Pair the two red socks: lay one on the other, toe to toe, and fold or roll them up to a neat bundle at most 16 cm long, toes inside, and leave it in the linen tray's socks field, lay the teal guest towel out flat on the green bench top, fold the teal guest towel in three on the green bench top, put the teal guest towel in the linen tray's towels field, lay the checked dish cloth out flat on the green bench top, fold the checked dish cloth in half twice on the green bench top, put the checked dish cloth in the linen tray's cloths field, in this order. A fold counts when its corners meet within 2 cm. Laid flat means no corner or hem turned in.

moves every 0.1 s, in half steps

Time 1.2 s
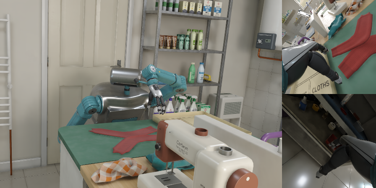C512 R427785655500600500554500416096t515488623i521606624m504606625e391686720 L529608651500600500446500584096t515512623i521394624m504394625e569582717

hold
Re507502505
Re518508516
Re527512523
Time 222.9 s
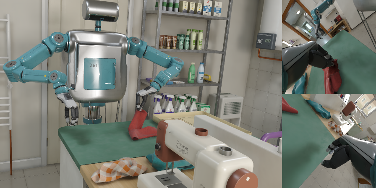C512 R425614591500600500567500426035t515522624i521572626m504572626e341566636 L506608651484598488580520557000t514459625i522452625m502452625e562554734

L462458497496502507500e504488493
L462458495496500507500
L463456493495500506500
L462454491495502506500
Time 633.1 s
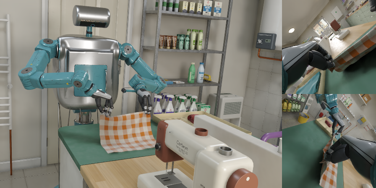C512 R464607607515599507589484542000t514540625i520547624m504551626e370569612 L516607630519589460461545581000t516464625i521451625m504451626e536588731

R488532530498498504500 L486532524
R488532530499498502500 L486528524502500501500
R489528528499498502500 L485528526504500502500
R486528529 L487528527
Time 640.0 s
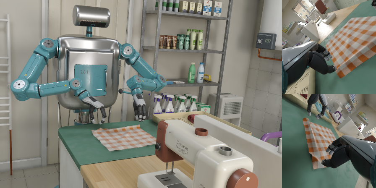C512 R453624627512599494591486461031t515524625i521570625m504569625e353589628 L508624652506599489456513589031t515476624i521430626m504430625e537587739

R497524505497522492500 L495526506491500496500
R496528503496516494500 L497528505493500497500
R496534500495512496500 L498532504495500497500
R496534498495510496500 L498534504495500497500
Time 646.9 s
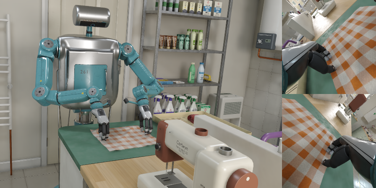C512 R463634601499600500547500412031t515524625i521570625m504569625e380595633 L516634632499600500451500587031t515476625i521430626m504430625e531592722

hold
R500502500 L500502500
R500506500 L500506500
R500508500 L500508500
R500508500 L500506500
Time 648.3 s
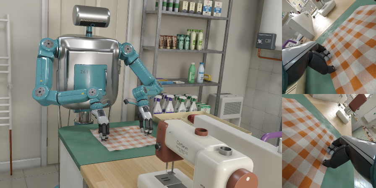C512 R464635601500600500547500412031t515524624i521570625m504570625e380595633 L516635632500600500451500587031t515476624i522430625m504431625e531592723

Rt500505500i500495500m500496500 L500508500t501488497i499507499m500504499
Lt501486497i499509498m500505499
Ri500495500m500496500 Lt501488497i500508498m500505499
Rt500504500i500495500m500496500 Li500506499m500504500
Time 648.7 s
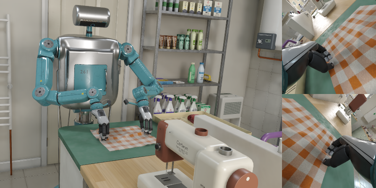C512 R464635601500600500547500412022t515527624i521565625m504565625e380595633 L516636632500600499451500587009t516462621i521439623m504436623e531592723

Rt500505500i500495500m500496500 Lt500495499m500503500
Ri500495500m500496500 L500506500i500503499m500503500
Rt500505500i500494500m500496500 L500508500t500496499i500504499m500503500
Rt501505500i500494500m500496500 Lt500496499
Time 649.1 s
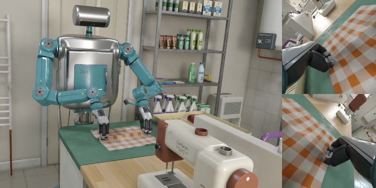C512 R464635601500600500547500412013t515531625i521559626m504560625e380595633 L516636632500600499451500587003t516459621i521442622m504441623e531592723

Rt501506500i500494500m500496500
Rt500506500i500494500m500495501 L499508502t500496499i500503500m500501500
R497506501t500506499i500494499m500495500
Rt500507500i500493499m500495500 Li500504500m500502501
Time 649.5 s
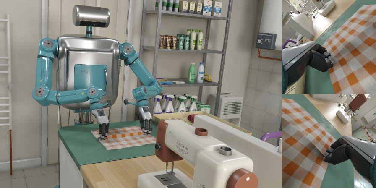C512 R464635602500600500547500412002t515536625i521552626m504555625e380595633 L516636632500600499451501587002t516459621i521443623m504441623e531592723

R500508500t500507500i500494499m500494500 Lt500495499
Rt500501500m500495500 Lm500502500
Ri500498499m500494499 Lt501493498i500504499m500502500
R498508499t501508498i499496499m500498499 Li499505499m500503500
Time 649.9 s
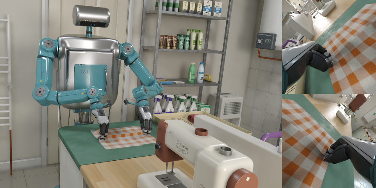C512 R464635601500600500547500412000t514536625i521550626m504550626e380595633 L516636632500600499451501587001t516459622i521444623m504443623e531592723

Rt501513497i499494498m500498498 L499508502
Rt502517495i499491497m500497498
Lt501492498
L499508502i500506498m500502499
hold
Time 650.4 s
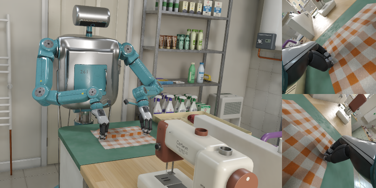C512 R464635602500600500547500412000t515538626i522550626m504550625e380595633 L516635632500600499451501587000t516459622i520444624m504444624e531592723

Rm501497498 Lt501492497m500503499
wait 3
R498504499 L499502502
R497498501 L499496502503502499500
R497492501500498500500 L500490500
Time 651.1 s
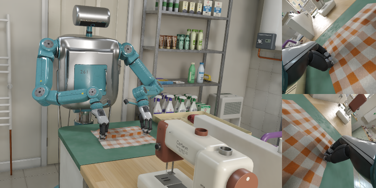C512 R464635602500600500547500412000t515538626i522550626m504550625e380595633 L516635632500600500451500587000t516459622i521444624m504444624e531592723

R498486499 L500482500
R501480498 L500476500t501491497
R502476501 L501474498
R502472501 L503472495
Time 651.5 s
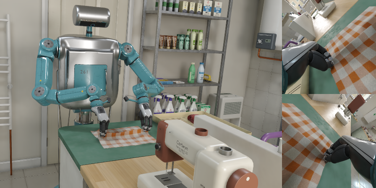C512 R463631602500600500548500412000t515538625i522551626m504550625e380595632 L516631632500600500452500588000t516459622i521444624m504444624e532591722

R500466500 L502466492500502500500i500507498
R501460498 L501460494
R501456494500502500500 L500458496502502501500m500504499
R502454492 L501454494
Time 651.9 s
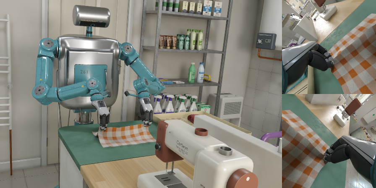C512 R463622601500600500547500412000t515538625i522551626m504550625e381593630 L516622631500600501453500588000t516459622i521444624m504444624e533589719

R502452492 L500450491
R501448494 L500450487500502500500t501490497
R499448493 L501452485i499507497
R501454489 L503456484
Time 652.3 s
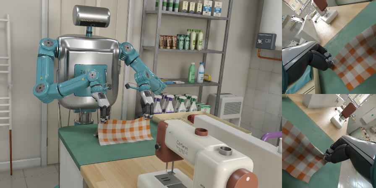C512 R464613600500600500547500412000t515538625i522551626m504550625e383589627 L516613629500600501454499589000t516459623i521444624m504445625e534586713

R500462487 L503458484t501490496i499508497m501504498
R501468485498502499500e506482483 L504464482498502499500
R502470483496502498500 L505470480496502498500
R503472479496502498500 L507474477496502498500
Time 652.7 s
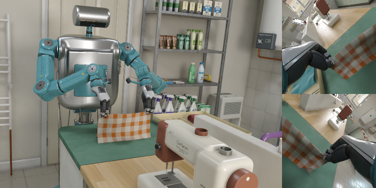C512 R464604596501600499546499411000t515538625i522551626m504550625e385585624 L517604625501600500455501589000t516459623i520444624m505445624e535584708

R507472477496502498500 L510476474496502498500
R508474473496500498500e504474482 L512476470495500497500
R511476468495500497500e501464474 L512476466495500497500
R511478463495502497500 L511478459495502497500
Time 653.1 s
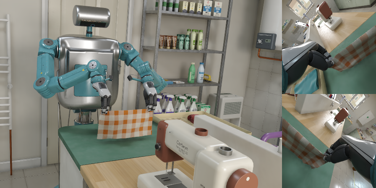C512 R465598590502600496546495411000t515538625i522551626m504550625e386580620 L520598618502600496455504589000t516459623i520444624m505445624e534581703

R511480463496502498500 L514480456495502497500
R514482462496502498500 L517482455
R514486462495502497500 L515484459496502498500
R508492475 L508490475e501486485
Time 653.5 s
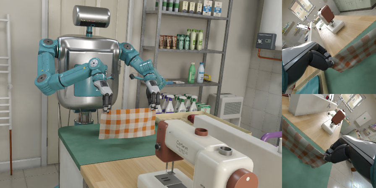C512 R468594582503600493544492411000t515538625i522551626m504550625e389576618 L523594608503600494456507590000t516458622i520444625m505446624e533578696

L502498492
L502500501
hold
L500500500498500499500
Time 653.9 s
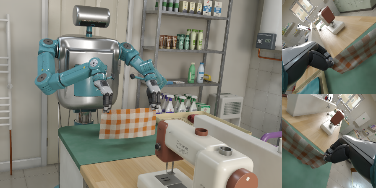C512 R468594581503600492544491411000t515538625i522551626m504550625e389575618 L523594607503600493457508590000t516458622i520444625m505446624e533577696

hold
hold
hold
hold
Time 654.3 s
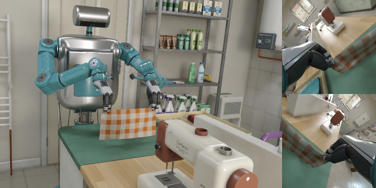C512 R468594581503600492544491411000t515538625i522551626m504550625e389575618 L523594607504600492457508590000t516458622i520444625m505446624e533577696

hold
hold
hold
hold
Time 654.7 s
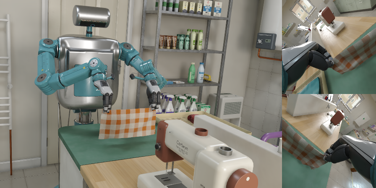C512 R468594581503600492544491411000t515538625i522551626m504550625e389575618 L523594607504600492457508590000t516458622i520444625m505446624e533577696

hold
hold
hold
hold
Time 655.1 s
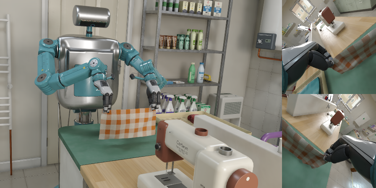C512 R468594581503600492544491411000t515538625i522551626m504550625e389575618 L523594607504600492457508590000t516458622i520444625m505446624e533577696

hold
hold
hold
hold
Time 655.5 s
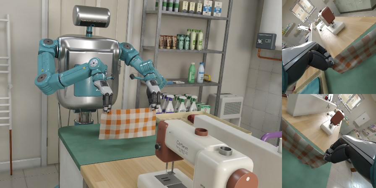C512 R468594581503600492544491411000t515538625i522551626m504550625e389575618 L523594607504600492457508590000t516458622i520444625m505446624e533577696

hold
hold
hold
hold
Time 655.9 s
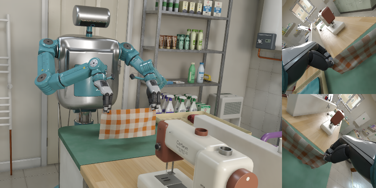C512 R468594581503600492544491411000t515538625i522551626m504550625e389575618 L523594607504600492457508590000t516458622i520444625m505446624e533577696

hold
hold
hold
hold
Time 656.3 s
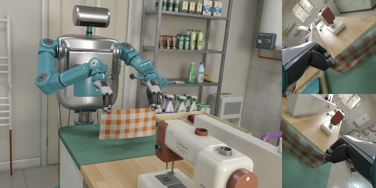C512 R468594581503600492544491411000t515538625i522551626m504550625e389575618 L523594607504600492457508590000t516458622i520444625m505446624e533577696

hold
R500502500 L500502500
R500516500499500497500 L502516501498498499500
R500532500497500496500 L501532503496498498500
R499538502496500498500 L501536503495500497500
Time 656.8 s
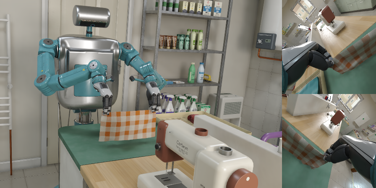C512 R468597581505599491544490411000t515538625i522551626m504550625e387577619 L523597608504600491456510589000t516458622i520444625m505446624e533579698

R497534505495500497500 L500532504495500497500
R495526511495500497500 L497526510494498495500
R490520517495500497500 L495520515494500495500
R489514523494500495500 L489518523493500497500
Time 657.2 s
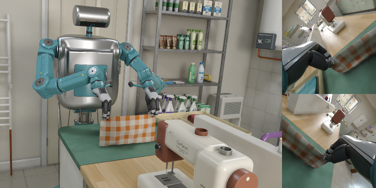C512 R467603583506599487543486411000t515538625i522551626m504550625e384582621 L523603609507599487456515589000t516458622i520444625m505446624e533583703

R486514529493500497500e472518507 L484518530493500497500
R485514531493500497500 L483518532493500497500
R485514531493500497500 L484516532495500497500
R485516531493500497500 L485516531493500497500
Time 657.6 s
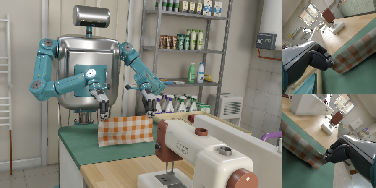C512 R465606589510598482543479412000t515538625i522551626m504550625e379586623 L520607616510598482457521588000t516458622i520444625m505446624e533587710

R484518528493500497500 L487516527493500497500
R483518525493500497500 L485518526493500497500
R485516526493500497500 L486516524493500497500
R487516527491500496500 L485516526491500496500
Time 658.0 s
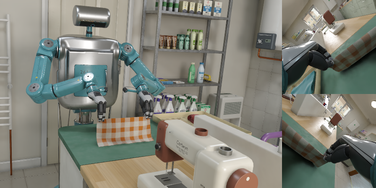C512 R461610595512596476542473414000t515538625i522551626m504550625e374590627 L517610621512596476457527586000t516458622i520444625m505446624e533590718

R489518528491500496500 L485518526491500496500
R488518525493500497500 L484518528493500497500e500506533
R486518524493500497500 L486516529493500497500
R485520526491500496500 L486518529492500494500
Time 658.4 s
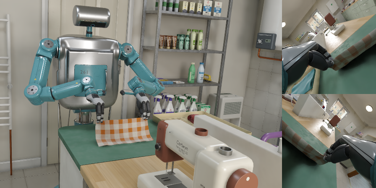C512 R459613600515594470542467415000t515538625i522551626m504550625e370594630 L514614627515594470458534584000t516458622i520444625m505446624e532591725

R484522528489500495500 L484522530490500493500
R484522528489500495500e474512517 L484522528489500495500
R486524529489500495500 L487522527491500496500
R487524527489500495500 L487522527491500496500
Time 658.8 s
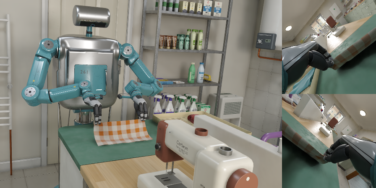C512 R456618606519591463540458418000t515538625i522551626m504550625e365597634 L511618633519591463460542582000t516458622i520444625m505446624e530593734

R488522525491500496500 L487522527489500495500
R486522524491500496500 L486524524489500495500
R485524526489500495500 L486524524489500495500
R485524526490500493500 L487524523491500496500
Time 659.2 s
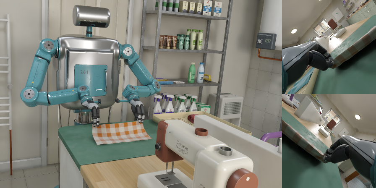C512 R453623611522587456538451422000t515538625i522551626m504550625e360600639 L508623638522587456461550578000t516458622i520444625m505446624e527595742

R486522524491500496500 L487522523492500494500
R486522524493500497500 L489522523492500494500
R486522524493500497500e487506514 L488524525491500496500e492500525
R488522525491500496500 L490524526491500496500
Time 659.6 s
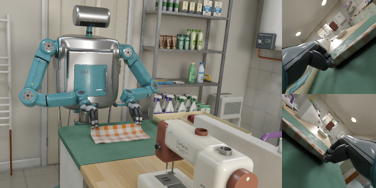C512 R450627617525583451537445425000t515538625i522551626m504550625e357602644 L506628643525583450463556574000t516458622i520444625m505446624e525596748

R491522524491500496500 L491522524493500497500
R491522523493500497500 L489520523493500497500
R492522521493500497500 L489520519493500497500
R496514513 L493512510495500497500
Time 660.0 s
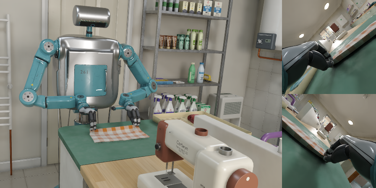C512 R448632621527579446535439429000t515538625i522551626m504550625e355604648 L504632648527579445465561571000t516458622i520444625m505446624e522596752

L498504504
R500502500500500500500
hold
hold
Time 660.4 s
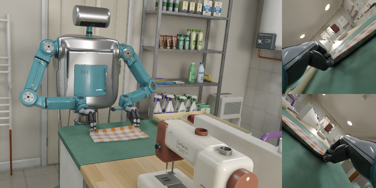C512 R448633622528579445535438429000t515538625i522551626m504550625e355604648 L503632648528578444465562570000t516458622i520444625m505446624e522596753

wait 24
R498498499 L499498502i500508497
Rt501509497i499497499m500502500 Lt500497498i500504498m500499500
R497496501t501497499i500508501m500511501 L496496503t499508501i500495500m500492501
R499492502t500490499i500515500m500512500 L496494505t499515502i500490500m500487501
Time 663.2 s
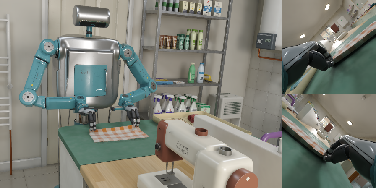C512 R448632622528579445535438429000t514538625i521552626m504553625e354604648 L503632649528579445465562570000t516459622i521444624m505444624e522596753

R498490504500502500500t501488499i500517499m500513500 L497492507502500501500t499516502i500488501m499487501
R498488504i499509498m500509500 L496490509t500511502i500492501m500493501
R496486509505500503500t500495500i500506499 L496486513505500503500t500504501
R489482515511500505500i500502500 L494482517511500505500
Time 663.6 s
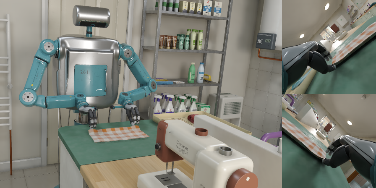C512 R447630623527580446535440428024t515526624i521565625m504566625e354604648 L502630651527580446465560572027t515474625i521433625m504433625e523595754

R488476516513500506500 L494478517513500506500
R489472513512498508500e499494488 L495474515513502506500
R496472505511488510500 L501470507515510505500
R499470497513478511500 L506468496518520504500
